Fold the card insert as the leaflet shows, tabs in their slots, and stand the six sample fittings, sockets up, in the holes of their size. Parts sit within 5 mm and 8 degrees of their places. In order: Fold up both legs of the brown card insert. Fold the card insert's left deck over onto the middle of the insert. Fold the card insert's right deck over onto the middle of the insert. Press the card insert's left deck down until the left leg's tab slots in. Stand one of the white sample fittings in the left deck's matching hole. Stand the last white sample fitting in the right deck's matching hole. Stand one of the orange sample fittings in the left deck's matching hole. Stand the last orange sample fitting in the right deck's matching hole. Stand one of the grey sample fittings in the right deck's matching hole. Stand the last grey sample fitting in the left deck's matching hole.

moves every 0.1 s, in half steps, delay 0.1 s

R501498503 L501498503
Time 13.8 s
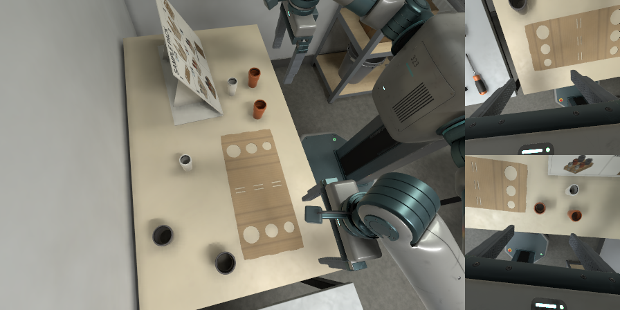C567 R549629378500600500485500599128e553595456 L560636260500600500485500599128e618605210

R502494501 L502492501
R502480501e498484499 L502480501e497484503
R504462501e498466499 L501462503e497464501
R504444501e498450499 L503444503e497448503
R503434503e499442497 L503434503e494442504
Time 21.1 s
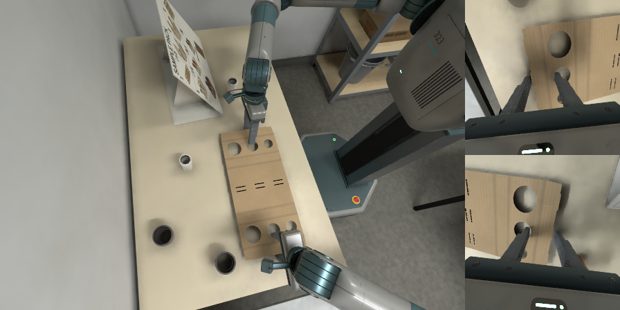C567 R531688348504597477481523595059e549615445 L550688252496597523482477596056e631613205

R500498504502500501497 L500496500497500501497
R502498505502500501496 L502496501497498501496
R501496507502500501508
R501496507502500501497 L503496497500500500497
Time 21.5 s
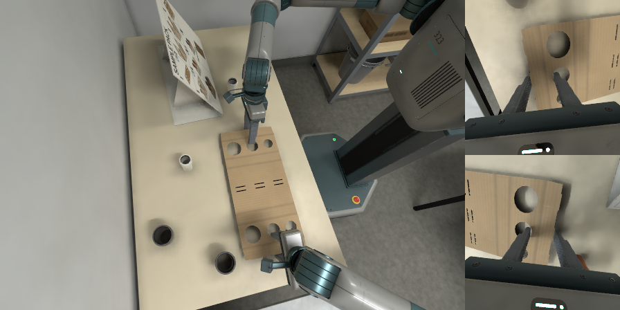C567 R531688348504597477481524595056e549615446 L549688253495597522482477596053e631613205

L501496496500500500500
hold
hold
hold
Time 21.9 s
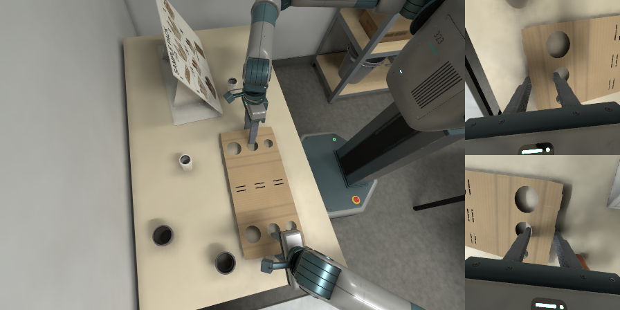C567 R531688347504597477481524595053e549615445 L549688253495597523482476595051e631613205

hold
R499498508502500501497 L503496497498500499497
hold
R499498508503500499497
hold
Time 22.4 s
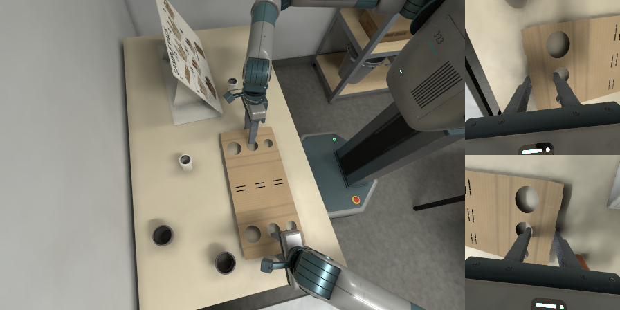C567 R531688347504597477481524595051e549615445 L549688253495597523482476595051e631613205

hold
hold
R500498504510500502500 L503496499490500498500
R501498503517500505500 L502494501482500497500
R502494501522500505500 L501492503475500497500
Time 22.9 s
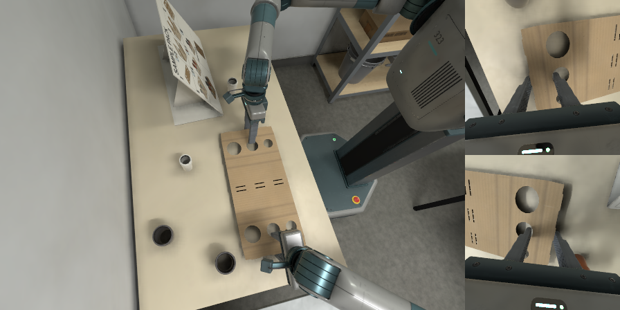C567 R531688347505597478481523596051e549615445 L549688253496597522482477596051e631613205

R503492499522500505500 L500490504475500497500
R501490496520500504500 L500488506480500496500
R502488494517500505505 L499486508484500498506
R502482490514500503504 L497480512488500497500
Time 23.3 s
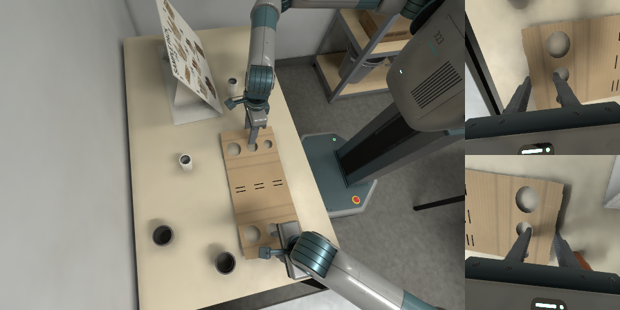C567 R531687347502600491481510598049e547611436 L549687253498600509481491598051e626612207

R506474485510500502500 L498472516490500498500
R506456481504500501500 L497456523496500499496
R508442475496500500500 L496442531502500501500
R509434467487500499500 L497434540512502503500
